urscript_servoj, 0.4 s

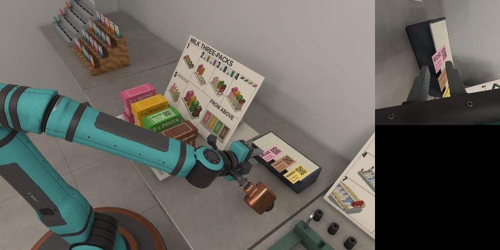R joints 34 -19 136 89 33 -14, 563 -193 91, 92 3 -39, 39 1 92, 28. Base. Camera 80 -555 694, 42 64 -64, 84 -54 0
servoj([0.5912, -0.3402, 2.3696, 1.5481, 0.5677, -0.2407])
rq_move(191)
set_base([0.000, 0.000, 0.0000])

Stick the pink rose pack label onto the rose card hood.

servoj([0.5721, -0.2913, 2.3748, 1.7208, 0.5577, -0.4083])
set_base([0.000, 0.000, 0.0001])
